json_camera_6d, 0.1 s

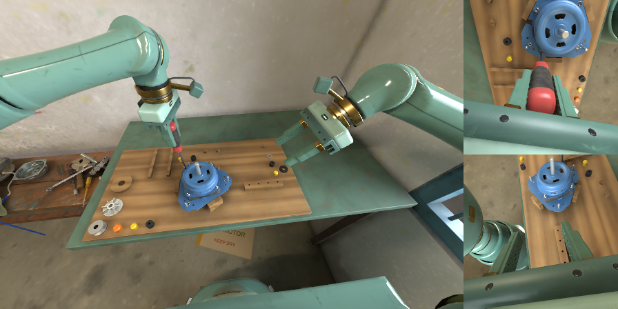R 131 -10 379, -70 53 47, -12 -75 66, 58. L -161 -47 428, -1 65 76, -8 76 -65, 29. Base. Camera 526, 0 -66 -75
{"right": {"position": [0.131, -0.010, 0.379], "rotation": [-0.701, -0.404, -0.588, -0.121, -0.745, 0.656], "gripper": 0.058}, "left": {"position": [-0.161, -0.047, 0.428], "rotation": [0.997, 0.068, -0.048, -0.083, 0.756, -0.649], "gripper": 0.029}, "base": [0.000, 0.000, 0.000]}

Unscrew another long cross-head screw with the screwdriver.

{"right": {"position": [0.131, -0.011, 0.380], "rotation": [-0.701, -0.405, -0.587, -0.120, -0.745, 0.657], "gripper": 0.058}, "left": {"position": [-0.161, -0.045, 0.430], "rotation": [0.985, -0.128, 0.112, 0.170, 0.747, -0.643], "gripper": 0.000}, "base": [0.000, 0.000, 0.000]}
